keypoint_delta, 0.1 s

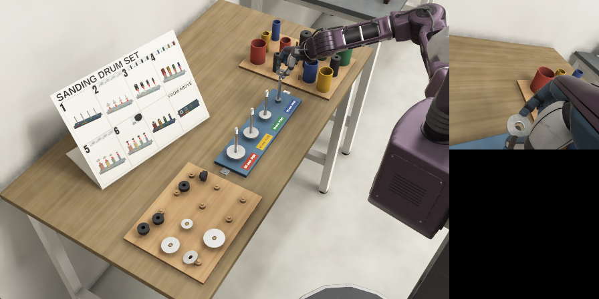R 172 975 1201, -36 93 -10, -32 -3 95, 16, tips 13 20 104, 13 59 105, 5 37 56, -8 35 50, -18 34 46. Base. Camera 1107, 0 74 67, 100 0 0

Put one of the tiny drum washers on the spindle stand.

R500508500495499515504500487t500506499i501495499m500500500r500500499l500500500
